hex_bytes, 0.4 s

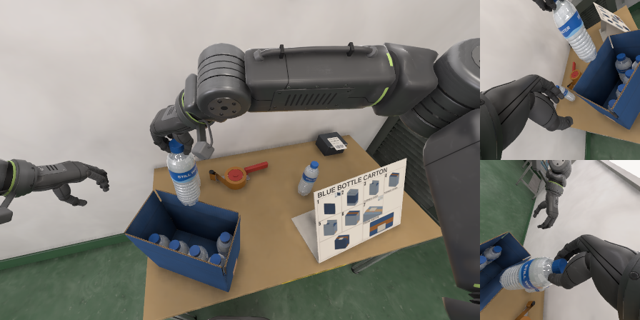R -130 276 289, -7 97 24, -97 -12 20, 23, tips 13 20 104, 18 55 105, 4 57 105, -10 51 102, -23 52 92. L -339 381 246, 3 100 6, -62 7 -78, 36, tips 12 -15 104, 18 -64 106, 4 -64 105, -10 -64 103, -23 -66 92. Base. Head 1 47. Camera 794, 0 73 68, 100 0 0

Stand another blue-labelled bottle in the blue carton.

9E0AFA7EE7A3830676E8380080080080080080080080080080080080080080080053A9487407528183DD8C2800800800800800800800800800800800800800800800800800800800800
